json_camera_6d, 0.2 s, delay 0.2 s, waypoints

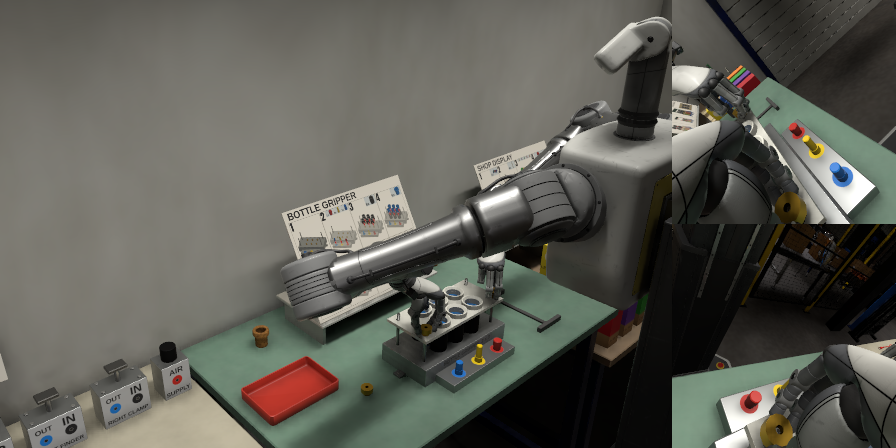R 407 172 1683, 2 90 43, -23 42 -88, 21, tips 15 31 134, 26 70 136, 6 66 135, -11 45 61. L 212 243 1529, 0 90 43, -85 22 -47, 22, tips 15 -31 134, 26 -69 136, 7 -69 135, -11 -45 61. Base. Camera 1016, -1 -91 -42
{"right": {"position": [0.407, 0.172, 1.683], "rotation": [0.974, 0.079, -0.212, -0.225, 0.422, -0.878], "gripper": 0.021, "thumb": [0.015, 0.031, 0.134], "index": [0.026, 0.070, 0.136], "middle": [0.006, 0.066, 0.135], "ring": [-0.011, 0.045, 0.061]}, "left": {"position": [0.212, 0.243, 1.529], "rotation": [0.519, 0.371, -0.770, -0.855, 0.222, -0.469], "gripper": 0.022, "thumb": [0.015, -0.031, 0.134], "index": [0.026, -0.069, 0.136], "middle": [0.007, -0.069, 0.135], "ring": [-0.011, -0.045, 0.061]}, "base": [0.000, 0.000, 0.000]}

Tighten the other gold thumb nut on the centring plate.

{"right": {"position": [0.409, 0.173, 1.681], "rotation": [0.484, 0.365, -0.795, -0.875, 0.210, -0.437], "gripper": 0.006, "thumb": [0.016, 0.049, 0.129], "index": [0.024, 0.060, 0.133], "middle": [0.006, 0.061, 0.133], "ring": [-0.011, 0.046, 0.060]}, "left": {"position": [0.214, 0.242, 1.529], "rotation": [-0.324, 0.402, -0.856, -0.946, -0.130, 0.297], "gripper": 0.008, "thumb": [0.017, -0.049, 0.129], "index": [0.024, -0.060, 0.133], "middle": [0.007, -0.062, 0.132], "ring": [-0.011, -0.045, 0.062]}, "base": [0.000, 0.000, 0.000]}
